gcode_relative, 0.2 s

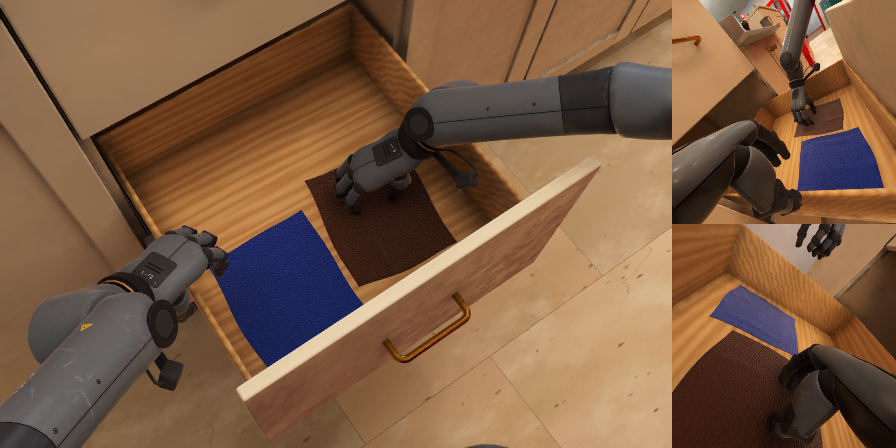R 595 -193 453, 0 0 -100, 36 93 0, 43, tips 17 18 123, 26 77 124, 6 77 124, -15 77 121. L 558 108 615, 6 -12 -99, -46 88 -13, 43, tips 17 -17 124, 26 -77 125, 6 -77 125, -15 -77 121. Camera 222 138 1464, 34 -23 -91, -56 -83 1

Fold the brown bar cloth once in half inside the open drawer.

T1 G91 G1 X0.0 Y0.0 Z0.0 A0.1 B-0.1 C-0.1 S43.7
